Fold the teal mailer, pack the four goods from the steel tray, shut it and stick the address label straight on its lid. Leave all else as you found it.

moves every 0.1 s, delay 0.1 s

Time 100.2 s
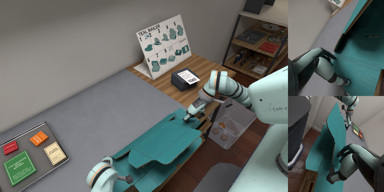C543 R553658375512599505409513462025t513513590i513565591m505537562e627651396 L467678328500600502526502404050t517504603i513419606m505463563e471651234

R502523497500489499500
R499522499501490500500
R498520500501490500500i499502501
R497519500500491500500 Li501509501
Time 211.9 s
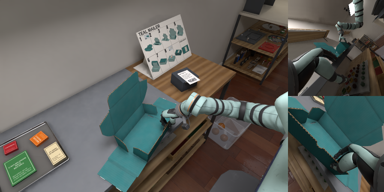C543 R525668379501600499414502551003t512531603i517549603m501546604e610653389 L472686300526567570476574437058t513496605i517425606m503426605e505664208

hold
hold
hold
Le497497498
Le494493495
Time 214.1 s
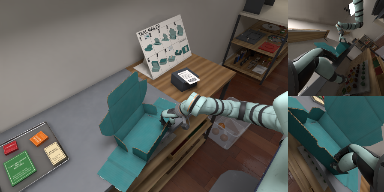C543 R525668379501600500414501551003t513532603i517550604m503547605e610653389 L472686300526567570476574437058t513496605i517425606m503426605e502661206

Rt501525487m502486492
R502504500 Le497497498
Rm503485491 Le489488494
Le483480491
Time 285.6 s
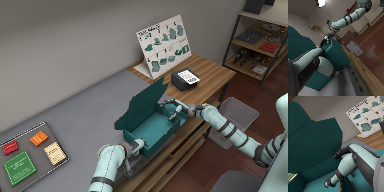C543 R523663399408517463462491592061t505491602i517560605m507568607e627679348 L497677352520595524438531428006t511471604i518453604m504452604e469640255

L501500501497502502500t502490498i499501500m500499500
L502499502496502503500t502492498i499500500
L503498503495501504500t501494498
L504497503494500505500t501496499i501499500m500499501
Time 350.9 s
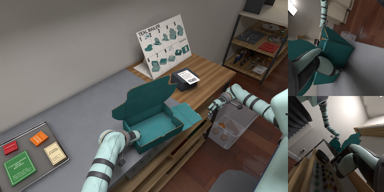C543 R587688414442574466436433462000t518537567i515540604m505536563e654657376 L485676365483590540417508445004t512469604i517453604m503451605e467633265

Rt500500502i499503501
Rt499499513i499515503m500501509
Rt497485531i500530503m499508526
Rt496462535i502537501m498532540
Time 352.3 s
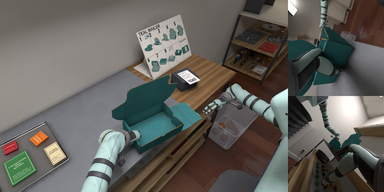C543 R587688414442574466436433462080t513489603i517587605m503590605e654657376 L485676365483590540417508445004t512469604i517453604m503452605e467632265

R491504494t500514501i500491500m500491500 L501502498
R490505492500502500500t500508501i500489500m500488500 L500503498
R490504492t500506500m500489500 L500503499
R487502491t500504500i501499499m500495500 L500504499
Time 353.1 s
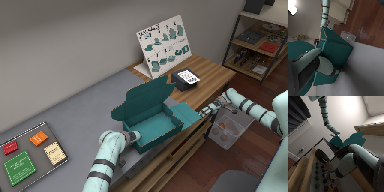C543 R578691409442574467435433464054t513507605i518572605m503575605e652661372 L486677365483590539417509445004t512469604i516453604m503452604e467633265

R494494497499500502500i500502500
R494489497498500504500 L499506499501501501500
R495485496497500505500m500501500
R494482495497500506500 Lt503480491m501505497
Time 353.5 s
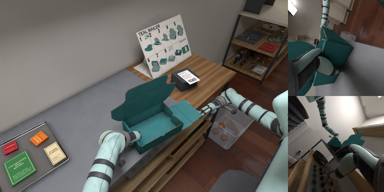C543 R576687408438570465439429466057t513504604i518574605m503574605e651662372 L486677365483590539417508445004t512469604i516453604m503452604e467633265

R492480494496500508500
R490479493497500507500
R488480493498500504500
R492487495498500502500
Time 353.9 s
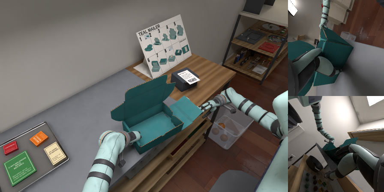C543 R572678405432562462445422470057t513504604i518574605m503574605e651663371 L486677365484590540417509446004t512469604i516453604m504452604e467633265

Rm500502500
R499498499 L500506499
hold
hold
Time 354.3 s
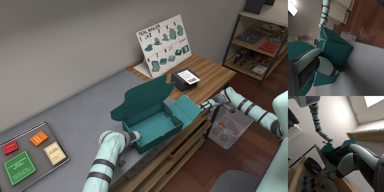C543 R572677405431561461446421470058t513504604i518574605m503575605e651663371 L486677365484590540417509446004t512469604i516453604m504452604e467633265

hold
hold
R499499500
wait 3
R491486495501499498500
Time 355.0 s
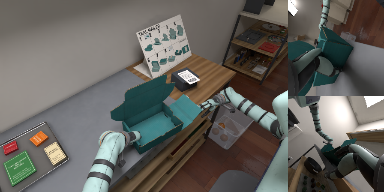C543 R571677405431561461446421470058t513504604i518574605m503575605e651663371 L486677365484590540417509446004t512469604i516453604m504452604e467633265

R484473490502498497500
R482470489503499496500
R481471489503500496500
R477472486502500496500m500500501
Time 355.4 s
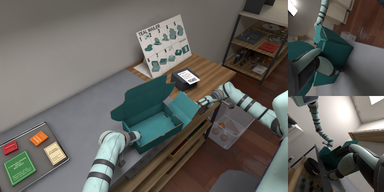C543 R564666401435567463442426466058t513504604i518574605m504575605e651661373 L486677365484590540417509446004t512469604i516453604m504452604e467633265

R473474483502500497500e489500506
R471480483
R471486484500500500500m500501500
R475487487500498500500
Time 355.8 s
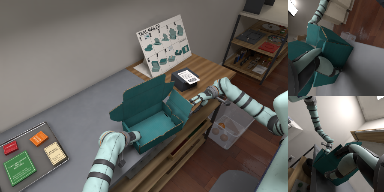C543 R552657394437569464440428465057t513504604i518574605m503573606e646662375 L486677365484590540417509446004t512470604i516454604m504453603e467633265

R478487489500496500500m500502499
R481492490
R483498490m500504499
R483502491
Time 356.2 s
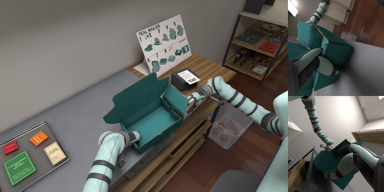C543 R545654390438569462442427464056t513504604i518574605m504570605e640662378 L485677364484590541416510446004t512471604i516454603m504454603e467634264

R483505491m500507500
R484507492m500508501
R486509493i500505500m500504501
R487509493i500508500
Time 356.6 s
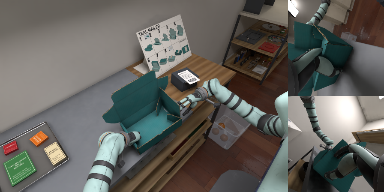C543 R540655388437568461443426464051t513504604i518566605m504570603e637663377 L486677365484590541416510446004t512472604i516455603m504454603e467634264

Ri499512500m499508502
Ri499515501
Ri499517501m499512503
Ri499519500m498513503
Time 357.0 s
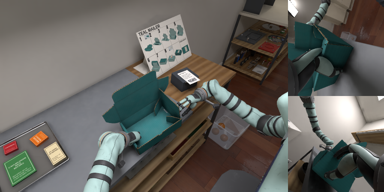C543 R540655387437567461443426464050t513504604i518565605m504569603e636664377 L485677364484590541416510446004t512472604i516456603m504455603e467634264

Ri499521499m498514503
Ri499522499m498514503
Ri499522498m498514503
Ri499523497m498514502
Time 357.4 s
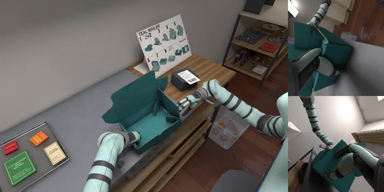C543 R540655388437567461444426464055t513504604i518570606m504573605e636664377 L485677364485590542416510447004t512472604i516455603m504455603e467634264

R493508496i499521496m498513502
R500508499i499520496
R506507502501501496500i499517496
R509504504501502496500m499505502
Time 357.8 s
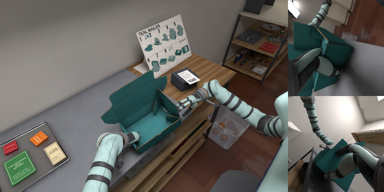C543 R542657389437567461443426464067t513504604i517585604m503582606e638664376 L485677364486589542416512447004t512472604i516455603m504455603e467634264

R512502505i500506498m500502501
R515500506501501498500i501499500m500499500
R516500508501501499500i501495501m501494499
R515499508i501493502m501492499
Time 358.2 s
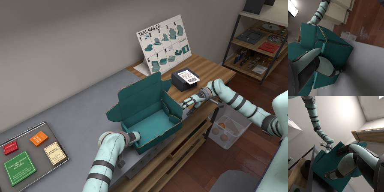C543 R548657392438569463441428465068t513504604i517587603m502582607e643662376 L485677364483590541417509446004t512471604i516455603m504454603e467634264

R514499508500501500500i500492502m501493499
R514501508i500492502
R514503507i500493501
R514505507i500494501
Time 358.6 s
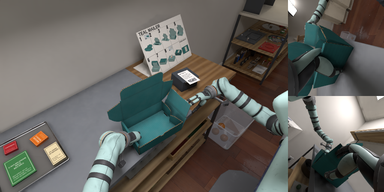C543 R554658395437569464440428465060t513504604i517578605m503575606e647661375 L486677365482590540417508445004t512471604i516455603m504454603e467633265

R513507508499500500500
R512508508499500501500
R508505505
Ri500500499
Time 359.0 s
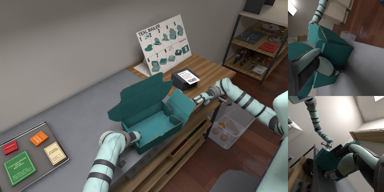C543 R559661398436568463441427466058t513504604i517574606m503575606e649661374 L486677365482590540417508445004t512471604i516455603m504454603e467633265

hold
R500499499
Ri500501500 Lt504480492i500507497m500503499
L501503499t502491498i500503499m500501500
L501499499t500501500i500499500m500499500
L501495499500502500500t500501500
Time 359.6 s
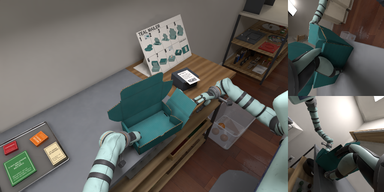C543 R559661398437568463441427466058t513504604i517575605m503575606e650661374 L486677364482590540417508445005t512472604i516455603m504454603e467633265

L501492499t500501500i500499500m500498500
L501493498t500501500i500498500m500498500
Lt500503499i500496500m500496500
L501492498499500499500t500510499i500488501m500489501
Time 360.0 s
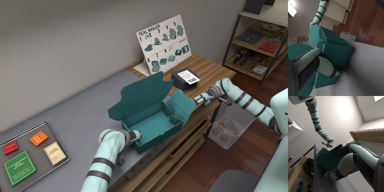C543 R559661399437568463441427466058t513504604i517575605m503575606e650661374 L486675364483590540416508447010t512475605i516452604m504451603e467632265

L502485498497500498500t501512500i501486502m500487502
L503481498496500498500t501508500m500489501
L504480497495500498500i501494500m500494501
L505477497494500499500i501497500
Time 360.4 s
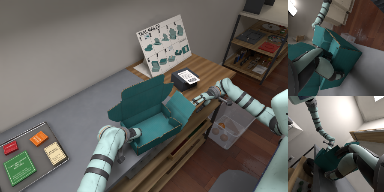C543 R559661399437568463441427466058t513504604i517575605m503574606e650661374 L487669364485592536416507446034t513485604i517439605m504438605e465627266

L506474498493501499500
Rm500500499 L510475501492501499500e499477515
L514479504492500499500
L518488507492500499500
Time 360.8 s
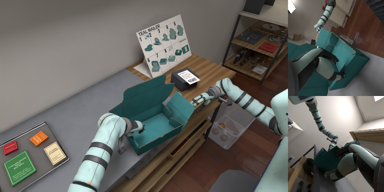C543 R559661398437568463441427466058t513504604i517575605m503574605e650661374 L490659364487596525416503446036t513486604i518437605m504437605e464617272

Rm500501500 L520497508492500498500
L521505509493500498500
L522511510494500498500
L519513509495500499500
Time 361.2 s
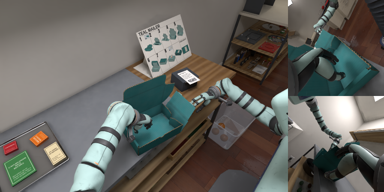C543 R559661399437568463441427466058t513504604i517575605m503574605e650661374 L499660368489598514416499446036t513485604i518437605m504437605e468616282

L514515506496500500500
L511516504498500500500
L509518503499500499500
L506519502499499500500
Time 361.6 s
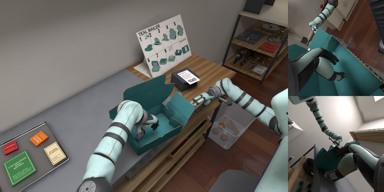C543 R560661399437568463441427466058t513504604i517575605m503575605e650661374 L505667371490599509416496446036t513485604i518437605m504437605e472620287

L505518501499500500500
L503512500
L501504499500500500500
hold
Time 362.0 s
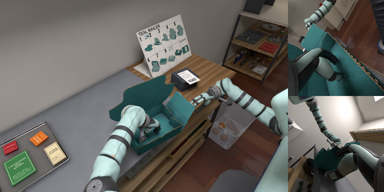C543 R559661399437568463441427466058t513504604i517575605m503575605e650661374 L507674372491599507416496446036t513485604i518437605m504437605e474623289

hold
hold
L500502499
L500507499
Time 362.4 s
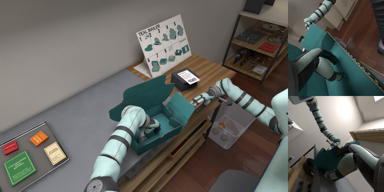C543 R560661399437568463441427466058t513504604i517575605m503575605e650661374 L507675372491599507416496446036t513485604i518437605m504437605e474623289

L500509499
L500509499
L500508498
hold
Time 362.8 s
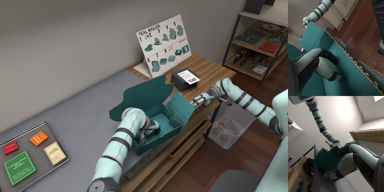C543 R560661398436568463441427466058t513504604i517575605m503575605e650661374 L508677372491599508416497446035t513485604i517438604m504437605e475625289

R499499500 L498506498i501497501
L498505498
L498504498
Li502496501
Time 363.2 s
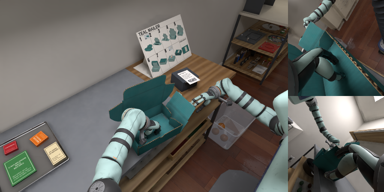C543 R560661399436568463441427466058t513504604i517575605m503575605e650661374 L507677372492599508416497446035t513485604i517438604m504437605e475625289

Li502496501
Li502496501
Li501495502
hold
Rm500500501 Li501495502
R494496494501500499500 L499504498
R485492488 L499504498i501494501
R478490484501501499500
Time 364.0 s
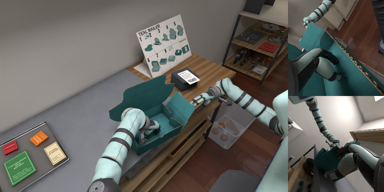C543 R558660397437569464440427465058t513504604i517575605m503575606e649661374 L507677372492599508416497446035t513485604i518438606m504437605e475625289

R474490483
R475489485500499500500 Li501494500
R478488488500497500500 L499503498i501494500
R481491490500497500500m500501499 Li501494500
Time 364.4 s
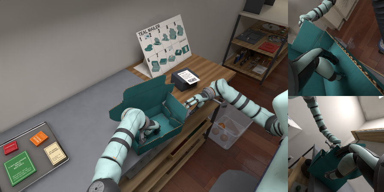C543 R547656391438569464440428465058t513504604i517574605m503574606e643662377 L507677372492599508416497446036t513485604i518437605m504437605e475625289

R484495491 L500503498
R486499492 Li501494501
R487502492
R486505492i500503500 L500504498
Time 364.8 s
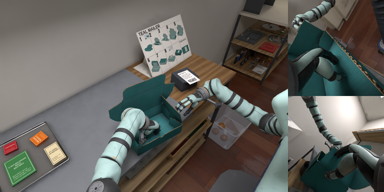C543 R540655387439569462441428464057t513504604i518573605m503575605e638663377 L507677372491599507416497446036t513485604i518437605m504437605e475625289

R486506493
R488507493
R490509494500500499500i501502500
R493506496m500501501
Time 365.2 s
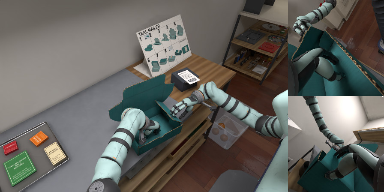C543 R535659384439569462441428464058t513504604i518575605m504574605e634665376 L507677372492599508416497446036t513485604i518437605m504437605e475625289

R497502498i500499500
hold
hold
R497503498504500493500t499501500
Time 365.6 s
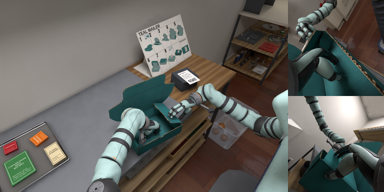C543 R534660384439569462441428464059t513503604i518575605m504575605e633665376 L507677372492599508416497446036t513485604i518437605m504437605e475625289

R495506497508500488500
R495508497508500488500
R496509498505500491500
R498511499
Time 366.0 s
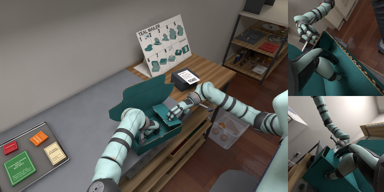C543 R533663383450581469431441458059t512503604i518575605m504575605e633661381 L507677372492599508416497446036t513485604i518437605m504437605e475625289

R499512500
R499508500500500501500m499499500
hold
Rt500502500
